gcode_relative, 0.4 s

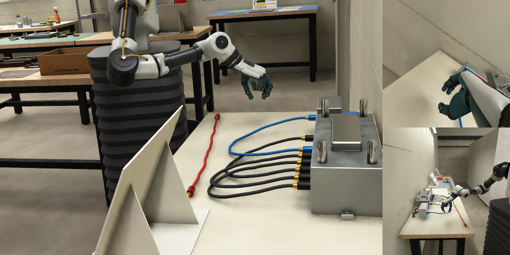R 398 -348 109, 9 14 -99, 98 -17 6, 28, tips 15 26 124, 24 68 125, 6 68 125, -10 41 66, -21 39 60. Base. Camera 194 -1998 521, -2 96 -29, 100 -1 -9

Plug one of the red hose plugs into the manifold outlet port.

G91 G1 X3.9 Y-2.1 Z-1.8 A0.1 B0.2 C0.0 S28.1
M100 (base) -14.9 10.6 0.1
